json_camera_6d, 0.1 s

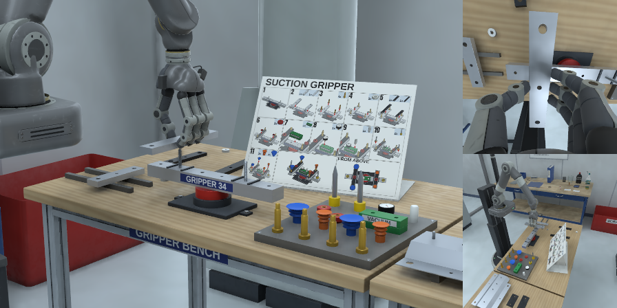R -123 -45 1859, 2 97 23, 79 13 -60, 34, tips 0 -30 176, 30 27 178, 0 27 178, -30 27 178. Base. Camera 555, -1 -97 -24
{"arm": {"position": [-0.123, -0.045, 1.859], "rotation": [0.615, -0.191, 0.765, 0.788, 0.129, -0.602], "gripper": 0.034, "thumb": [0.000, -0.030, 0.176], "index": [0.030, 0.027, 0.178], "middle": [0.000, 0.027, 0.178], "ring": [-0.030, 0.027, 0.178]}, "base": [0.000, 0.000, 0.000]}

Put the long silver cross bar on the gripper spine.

{"arm": {"position": [-0.125, -0.040, 1.863], "rotation": [0.616, -0.191, 0.765, 0.788, 0.129, -0.602], "gripper": 0.020, "thumb": [0.000, -0.006, 0.167], "index": [0.030, 0.015, 0.174], "middle": [0.000, 0.015, 0.174], "ring": [-0.030, 0.015, 0.174]}, "base": [0.000, 0.000, 0.000]}
